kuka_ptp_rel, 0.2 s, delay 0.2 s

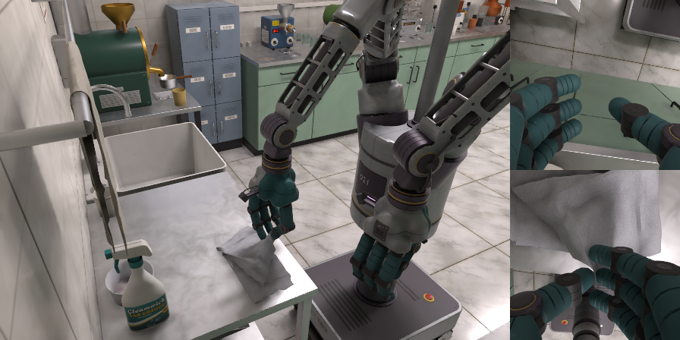R joints -55 63 -42 103 30 37 83, 609 73 937, 0 -4 -100, 17 -98 4, 0, tips 0 -15 231, 37 4 233, 0 12 236, -37 2 233. L joints 48 20 28 128 -51 37 30, 469 414 996, 0 0 -100, -98 -17 0, 38, tips 0 35 232, 37 -32 235, 0 -32 234, -37 -32 235. Torso joints 178. Camera 1034 856 1695, -36 -78 -52, -91 42 0

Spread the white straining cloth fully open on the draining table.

R: PTP_REL {A1 0.82, A2 -1.73, A3 0.19, A4 0.57, A5 -1.31, A6 0.19, A7 -2.63}
L: PTP_REL {A1 -1.86, A2 0.64, A3 -0.68, A4 -0.45, A5 -0.55, A6 -0.07, A7 4.08}
L: GRIP(37.2)
